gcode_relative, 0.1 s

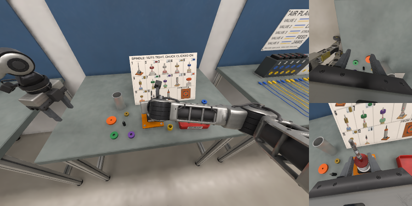R 479 14 135, 75 15 -65, 20 -98 0, 41. L 388 371 181, 0 0 -100, 99 -10 0, 58. Base. Head 0 46. Camera 121 0 509, 70 0 -72, 0 -100 0

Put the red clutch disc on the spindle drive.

T1 G91 G1 X0.2 Y-0.2 Z-12.3 A0.0 B0.0 C0.0 S27.7
